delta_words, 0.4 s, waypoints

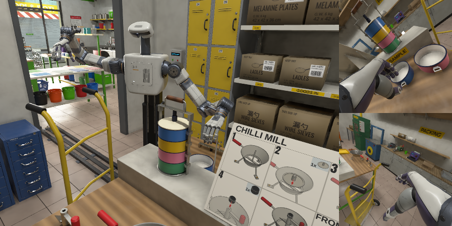R -624 156 1341, 30 91 -29, -30 -20 -93, 96, tips 15 -12 123, 21 106 124, 4 106 125, -13 107 122, -28 104 102. L 216 519 1020, -15 96 -22, 58 27 77, 30, tips 15 -24 124, 21 -69 125, 4 -70 126, -13 -70 122, -28 -72 110. Base. Camera 638, 1 34 94, 100 -2 0

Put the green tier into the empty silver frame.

R away 1 L right 20 down 1 away 86 tipaway 7 cw 2 tipright 4 open 1t500500500i500500500m500500500l500500500 B500500500
